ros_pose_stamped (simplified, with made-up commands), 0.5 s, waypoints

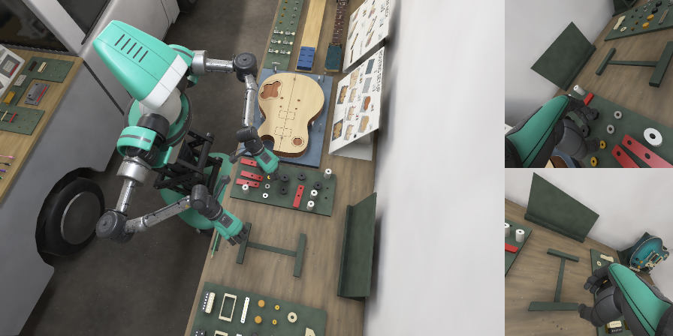R 453 -417 206, -1 1 -100, 91 -42 -1, 28, tips 15 25 124, 21 68 125, 4 69 125, -12 69 122, -27 71 109. L 504 -145 101, -1 1 -100, -88 48 2, 34, tips 15 -22 124, 24 -71 125, 6 -71 125, -10 -41 66, -22 -39 60. Base. Camera 656 -664 1303, -16 40 -90, 97 22 -8
right_pose: {position: {x: 0.4534, y: -0.4171, z: 0.2061}, orientation: {x: -0.843, y: -0.538, z: 0.001, w: 0.005}}
right_gripper: {position: 0.0279}
right_thumb: {thumb_x: 0.0152, thumb_y: 0.0255, thumb_z: 0.1241}
right_index: {index_x: 0.0213, index_y: 0.0681, index_z: 0.1254}
right_middle: {middle_x: 0.0042, middle_y: 0.0687, middle_z: 0.1251}
right_ring: {ring_x: -0.0122, ring_y: 0.0692, ring_z: 0.1215}
right_little: {little_x: -0.0271, little_y: 0.0711, little_z: 0.1087}
left_pose: {position: {x: 0.5044, y: -0.1449, z: 0.1006}, orientation: {x: 0.511, y: -0.860, z: -0.008, w: 0.002}}
left_gripper: {position: 0.0339}
left_thumb: {thumb_x: 0.0151, thumb_y: -0.0225, thumb_z: 0.1244}
left_index: {index_x: 0.0235, index_y: -0.0715, index_z: 0.1253}
left_middle: {middle_x: 0.0062, middle_y: -0.0712, middle_z: 0.1252}
left_ring: {ring_x: -0.0097, ring_y: -0.0405, ring_z: 0.0659}
left_little: {little_x: -0.0215, little_y: -0.0393, little_z: 0.0599}
base: {forward: 0.0000, left: 0.0000, turn_left: 0.000}

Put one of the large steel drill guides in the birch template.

right_pose: {position: {x: 0.4533, y: -0.4164, z: 0.2064}, orientation: {x: -0.843, y: -0.538, z: 0.000, w: 0.005}}
right_gripper: {position: 0.0281}
right_thumb: {thumb_x: 0.0152, thumb_y: 0.0254, thumb_z: 0.1249}
right_index: {index_x: 0.0205, index_y: 0.0682, index_z: 0.1254}
right_middle: {middle_x: 0.0044, middle_y: 0.0688, middle_z: 0.1249}
right_ring: {ring_x: -0.0122, ring_y: 0.0698, ring_z: 0.1216}
right_little: {little_x: -0.0276, little_y: 0.0716, little_z: 0.1087}
left_pose: {position: {x: 0.5039, y: -0.1610, z: 0.0606}, orientation: {x: 0.500, y: -0.866, z: -0.004, w: 0.003}}
left_gripper: {position: 0.0342}
left_thumb: {thumb_x: 0.0152, thumb_y: -0.0223, thumb_z: 0.1245}
left_index: {index_x: 0.0237, index_y: -0.0717, index_z: 0.1253}
left_middle: {middle_x: 0.0062, middle_y: -0.0714, middle_z: 0.1253}
left_ring: {ring_x: -0.0098, ring_y: -0.0408, ring_z: 0.0659}
left_little: {little_x: -0.0212, little_y: -0.0388, little_z: 0.0604}
base: {forward: 0.0001, left: 0.0001, turn_left: 0.000}
